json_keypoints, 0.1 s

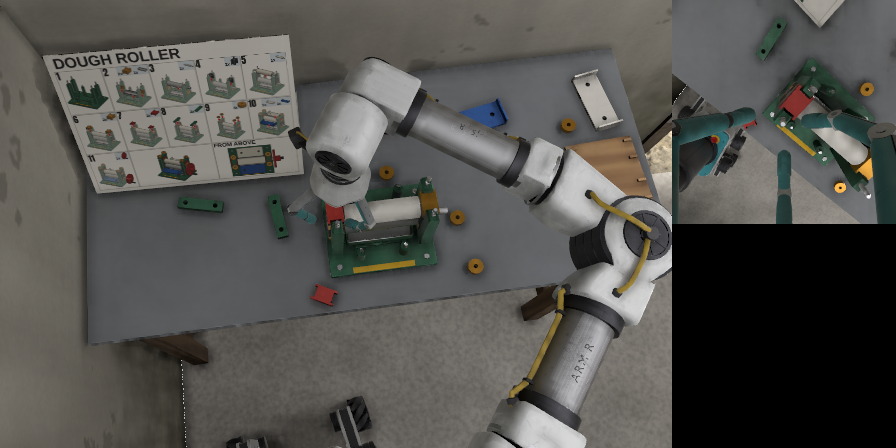R 506 -211 222, 5 3 -100, 3 -100 -3, 50, tips 0 -40 199, 23 14 199, -23 14 199. Base. Camera 182 -110 1179, 30 -9 -95, -30 -95 0
{"arm": {"points": [500.5, -214.3, 341.8, 505.4, -176.0, 223.0, 507.2, -245.8, 221.1], "thumb": [0.0, -40.2, 199.2], "index": [23.0, 13.9, 199.2], "middle": [-23.1, 13.7, 199.2]}, "base": [0.0, 0.0, 0.000]}

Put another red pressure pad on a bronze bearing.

{"arm": {"points": [457.7, -185.7, 316.8, 442.7, -153.7, 197.0, 476.9, -214.2, 196.7], "index": [23.3, 14.3, 199.4], "middle": [-22.9, 13.4, 199.2]}, "base": [0.0, 0.1, 0.000]}
